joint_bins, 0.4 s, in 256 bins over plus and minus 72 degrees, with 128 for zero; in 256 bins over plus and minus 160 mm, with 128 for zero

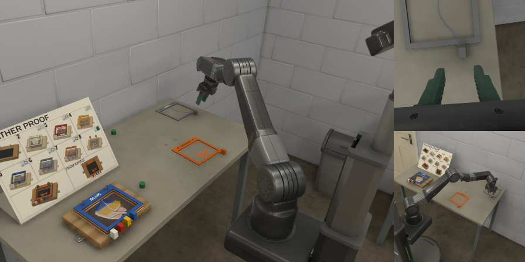R joints 36 65 32 12 66 -36, 683 -481 96, 36 -2 -93, -6 -100 0, 40. Torso joints 455. Base. Camera -179 876 863, 47 -72 -51, -82 -57 6

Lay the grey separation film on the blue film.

129 131 123 128 129 128 93 128 128 128 128
